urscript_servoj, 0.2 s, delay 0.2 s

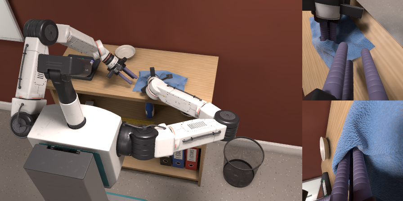R joints 65 57 97 122 2 57 82, 670 -120 399, 81 31 -50, 8 -90 -42, 10. L joints 135 1 15 99 -141 51 -168, 600 -34 439, -3 -71 -71, -85 39 -35, 32. Torso joints 703. Camera -610 -492 1731, 63 19 -75, 23 -97 -6
servoj([1.1272, 0.9892, 1.6962, 2.1281, 0.0381, 0.9960, 1.4238]) # right
rq_move(234) # right
servoj([2.3515, 0.0187, 0.2603, 1.7245, -2.4622, 0.8937, -2.9271]) # left
rq_move(185) # left
set_torso([0.703])

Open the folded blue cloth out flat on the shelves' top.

servoj([1.1783, 1.0286, 1.6732, 2.0968, 0.2599, 0.8313, 1.3056]) # right
servoj([2.2766, -0.0012, 0.2864, 1.6910, -2.4462, 0.8545, -2.9578]) # left
rq_move(194) # left
